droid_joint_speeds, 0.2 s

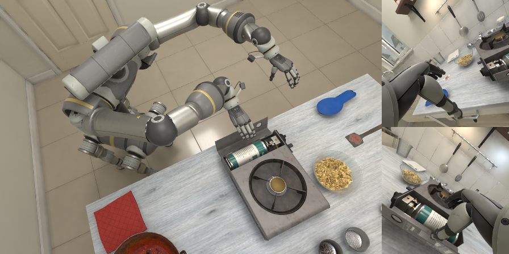R joints 143 4 -113 86 -121 96 -52, 781 7 153, 32 -13 -94, 67 -66 32, 71, tips 13 -2 104, 18 81 105, 3 81 105, -10 81 102, -24 82 89. L joints 128 51 -85 81 -93 40 -172, 863 232 201, 27 -20 -94, -87 37 -33, 81, tips 13 11 103, 18 -88 105, 3 -89 106, -11 -90 102, -24 -88 86. Torso joints 105. Camera 795 -409 957, -26 39 -88, 93 35 -11

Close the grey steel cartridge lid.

[-0.02, -0.02, -0.01, -0.01, -0.01, 0.00, 0.02, 0.12, 0.000, 0.000, 0.000, 0.000, 0.000, 0.000, 0.000, 0.000, 0.000, 0.000, 0.000, 0.000, 0.000, 0.000, 0.000, 0.00, 0.01, 0.00, 0.00, 0.01, 0.00, -0.01, 0.00, 0.000, 0.000, 0.000, 0.000, 0.000, 0.000, 0.000, 0.000, 0.000, 0.000, 0.000, 0.000, 0.000, 0.000, 0.000, 0.000]
